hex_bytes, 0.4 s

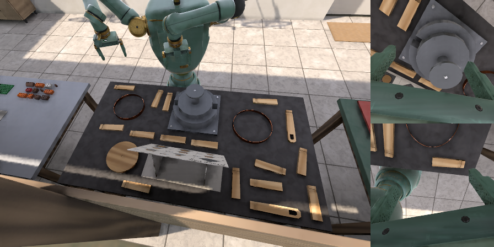R -429 609 828, 0 100 0, -98 0 -18, 110. L -77 625 751, 0 100 0, 98 0 18, 110. Base. Camera 943, -5 85 53, 100 6 0

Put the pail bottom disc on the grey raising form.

8008008008008008000008008008008008008000007963E98EE
